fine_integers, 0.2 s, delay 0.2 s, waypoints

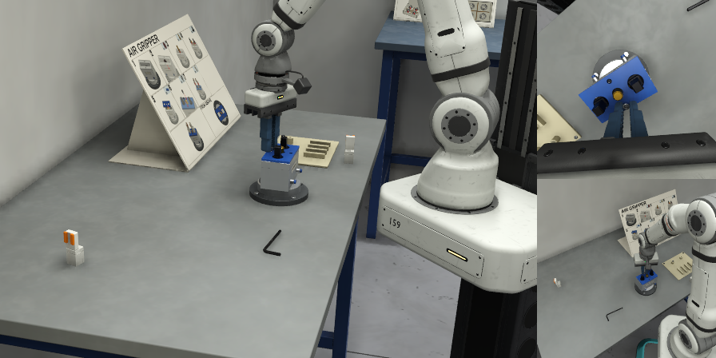R 263 -327 107, 0 1 -100, 98 22 0, 9. Base. Camera 1235 954 681, -56 -74 -37, -81 59 4
26308,-32707,10738,-19603,-24482,-48,905,0,0,0

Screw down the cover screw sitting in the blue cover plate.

26088,-32821,10747,-23002,-21344,25,1405,-70,-7,6
